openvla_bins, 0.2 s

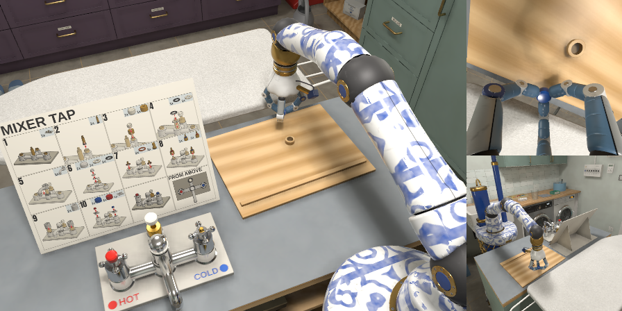R 134 -115 1211, 2 68 73, -94 26 -21, 17, tips 0 -17 131, 14 8 131, -15 8 131. Base. Camera 853, -3 -68 -73

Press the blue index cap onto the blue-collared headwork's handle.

127 130 125 128 128 128 5 128 128 128 128 128 128 128 128 128 128 128 128
